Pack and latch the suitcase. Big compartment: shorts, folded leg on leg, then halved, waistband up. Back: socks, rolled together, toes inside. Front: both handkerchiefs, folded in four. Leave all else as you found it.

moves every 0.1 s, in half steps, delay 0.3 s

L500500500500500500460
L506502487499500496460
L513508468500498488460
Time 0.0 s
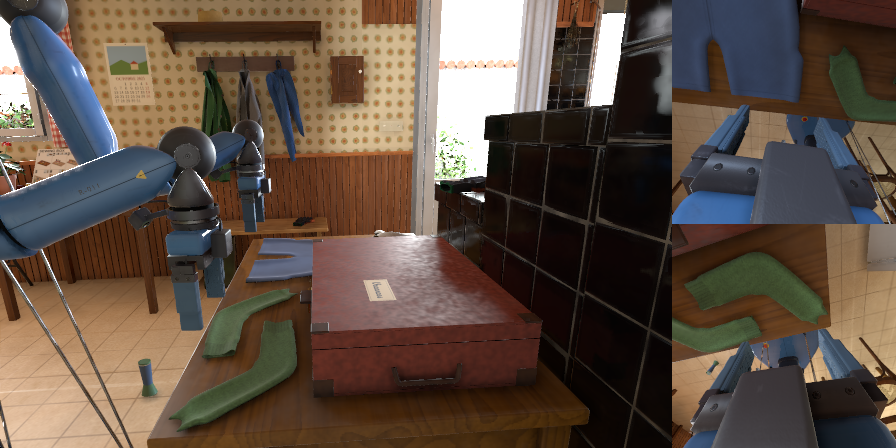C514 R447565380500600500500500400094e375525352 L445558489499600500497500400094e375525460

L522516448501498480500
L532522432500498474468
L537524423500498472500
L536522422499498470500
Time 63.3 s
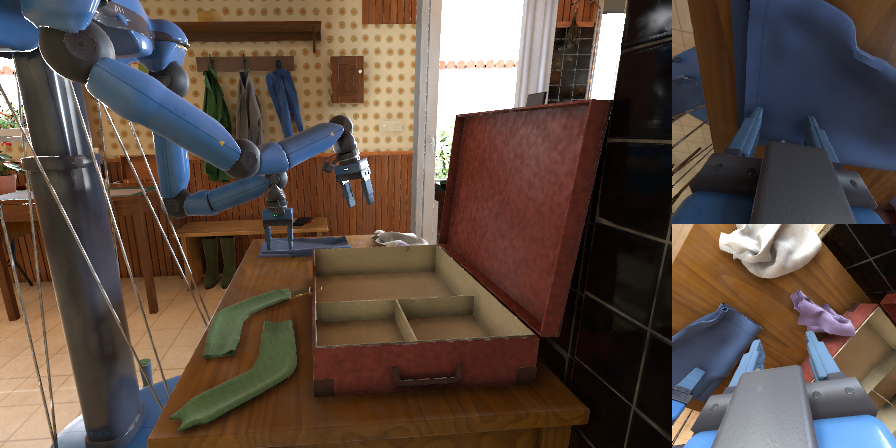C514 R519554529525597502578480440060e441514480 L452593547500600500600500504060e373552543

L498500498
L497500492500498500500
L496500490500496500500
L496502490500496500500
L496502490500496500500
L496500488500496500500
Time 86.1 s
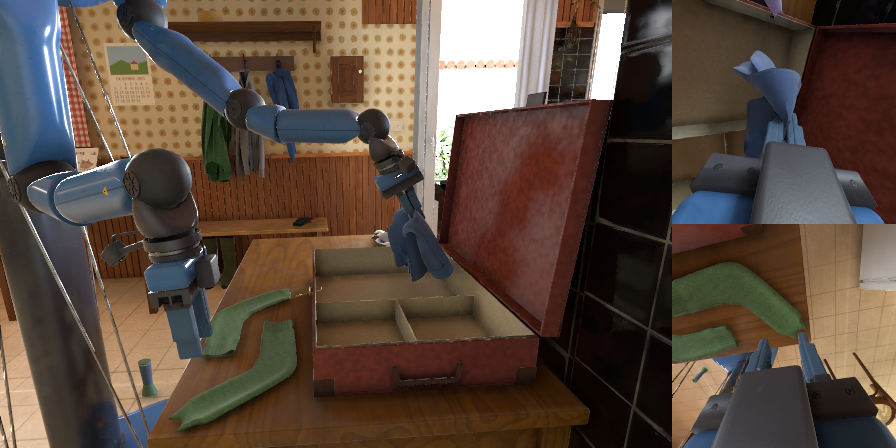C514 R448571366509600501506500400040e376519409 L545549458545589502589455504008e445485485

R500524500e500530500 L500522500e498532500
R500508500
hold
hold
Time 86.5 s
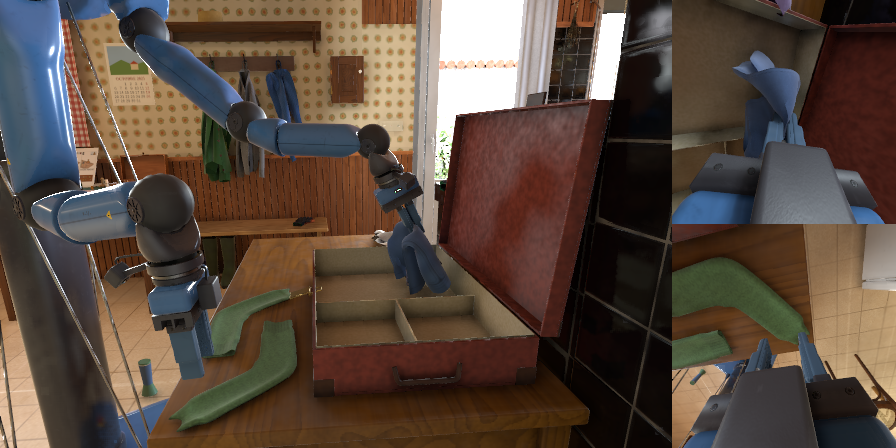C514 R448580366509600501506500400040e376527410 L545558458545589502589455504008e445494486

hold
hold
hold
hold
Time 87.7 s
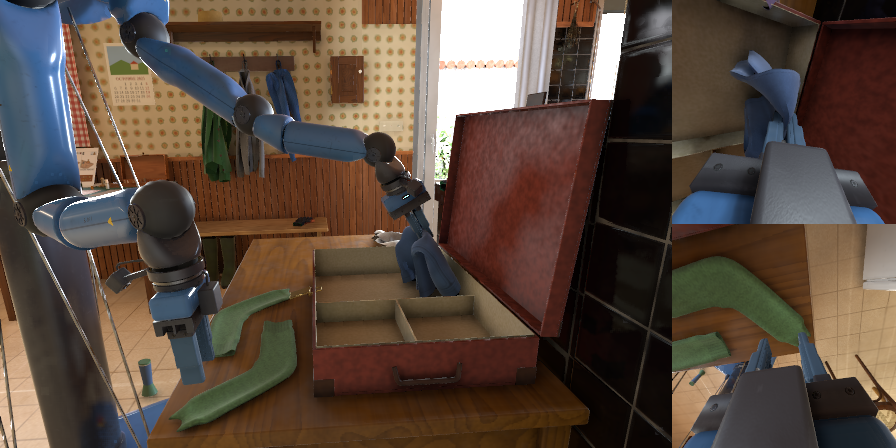C514 R448581366509600501506500400040e376529410 L552560458549587502587451503008e451487484

L463512498499502496500
L461510498499500496500
L461508498
L462508500502500498500
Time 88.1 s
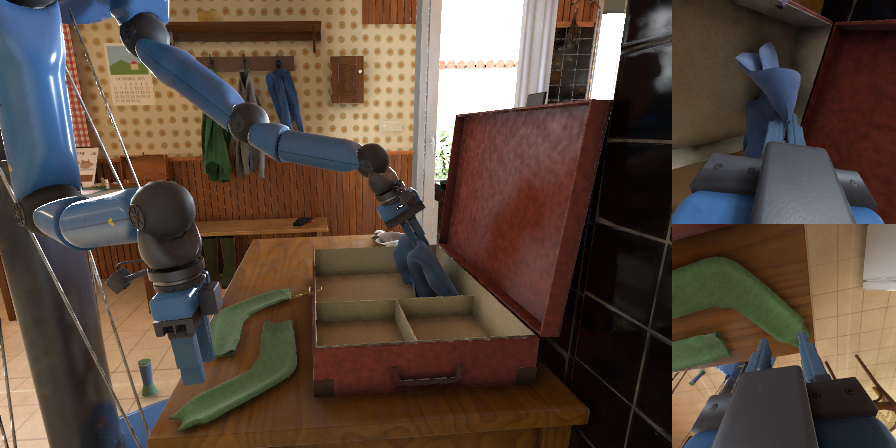C514 R448581366509600501506500400040e376529409 L547565458551586502586449503008e445495485

L462510500501500496500
L463514498
L465520497500500498500
L469524499
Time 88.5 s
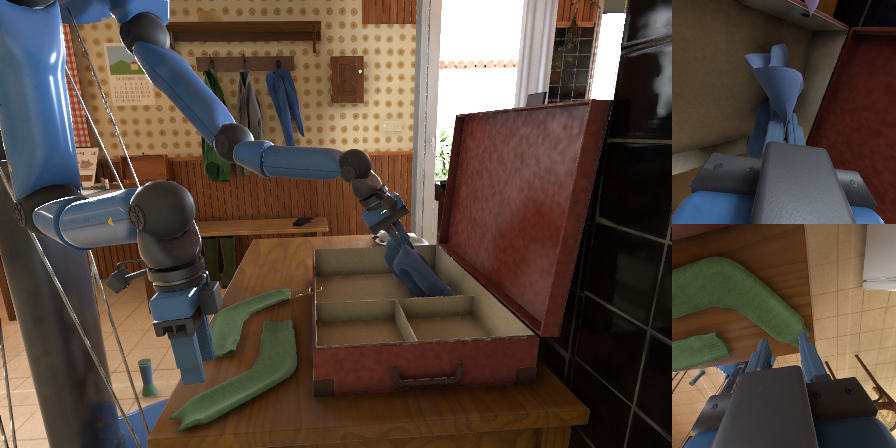C514 R448581366509600501506500400040e376529409 L539567458553585502585447503008e435506488

L470526501500500498500
L472524500
L478520499500500498500
L484512498
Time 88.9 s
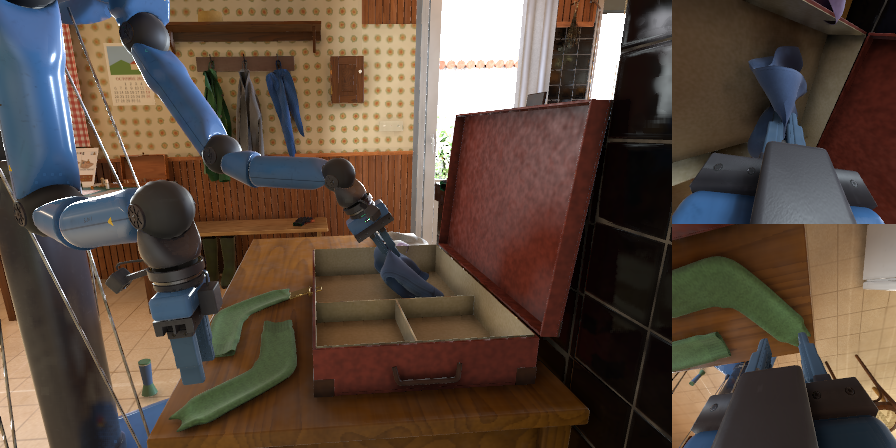C514 R448581366509600501506500400040e376529409 L531572457555584502584445503008e427512489

L490506500
L498500500
hold
hold
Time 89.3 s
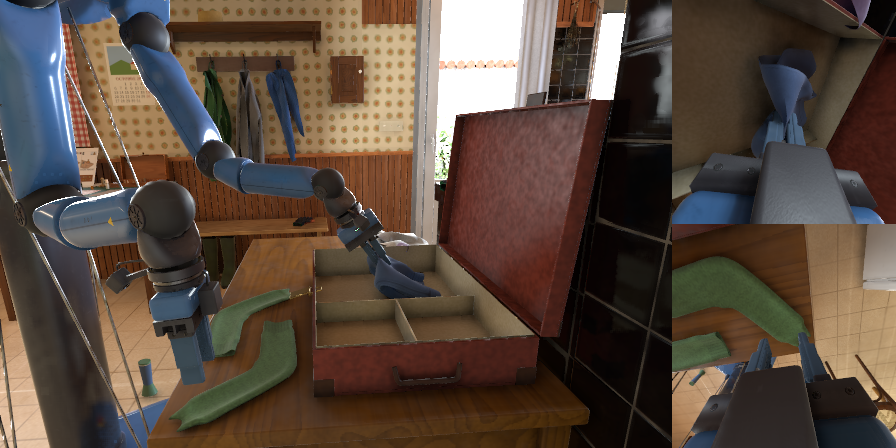C514 R448581366509600501506500400040e376529409 L526576457556583502583444503008e423515490

L494506501
L488512500
L484518498502500498500
L482520499
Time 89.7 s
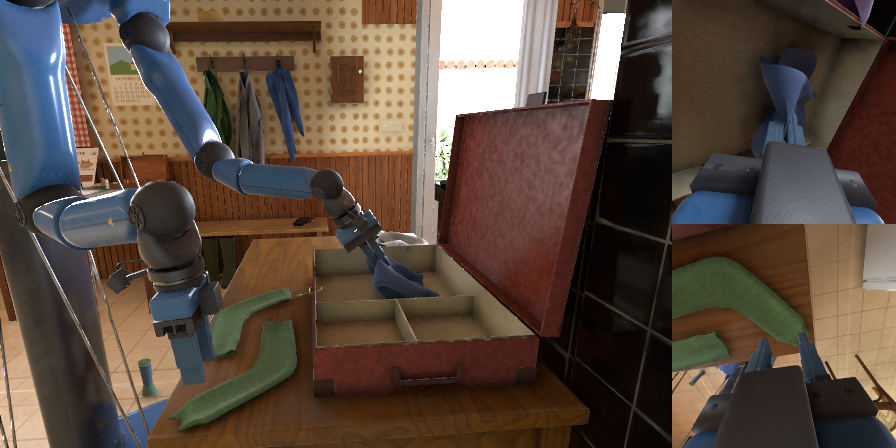C514 R448581366509600501506500400040e376529409 L526577457556583502583444503008e422516491

L478524501500500498500
L480522501
L482524499500500498500
L486524498
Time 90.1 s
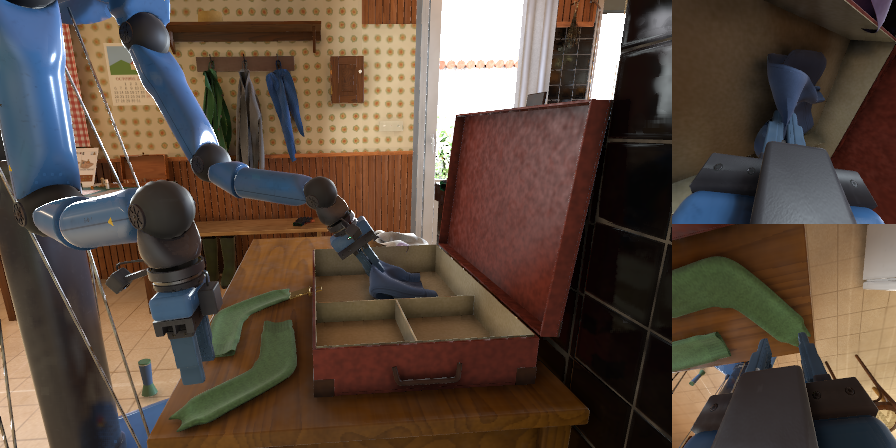C514 R448581366509600501506500400040e376529409 L522581457556583502583444503008e420517491

L488522498
L490514500
L494506501
L498502500
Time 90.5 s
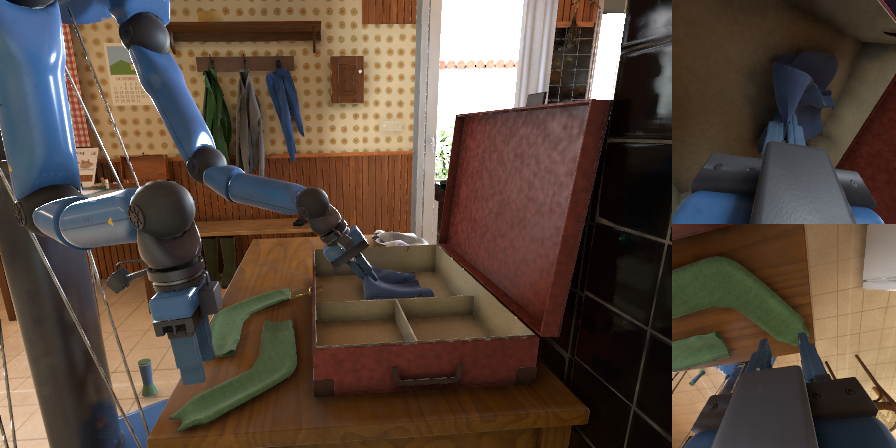C514 R448581366509600501506500400040e376529409 L519586457557582502582443503008e417519492

hold
hold
L500498500500500500527
hold
hold
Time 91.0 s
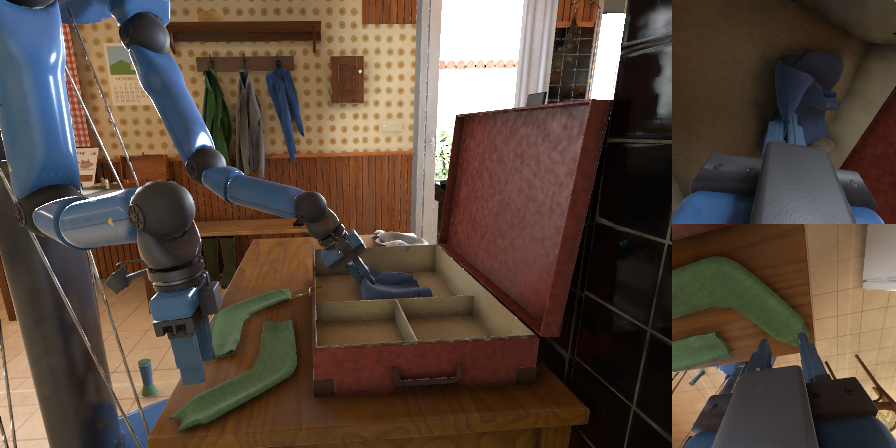C514 R448581366509600501506500400040e376529409 L517588457557582502582443503008e416519492

hold
hold
hold
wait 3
L500500500
